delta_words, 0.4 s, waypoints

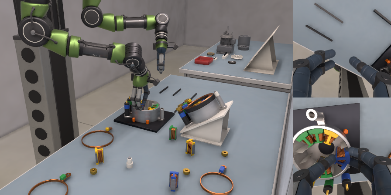R -23 482 1081, -2 100 -3, -48 -4 -88, 20, tips 0 -19 145, 12 18 146, -12 18 146. L 73 414 1381, 0 100 0, -2 0 -100, 26, tips 0 22 146, 12 -21 147, -12 -21 147. Base. Camera 1365, 0 38 92, 100 0 0

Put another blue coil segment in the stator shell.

R up 1 tipaway 0 open 3t500498500i500502500m500502500 L right 0 close 1t500500500i500500500m500500501 B500500500
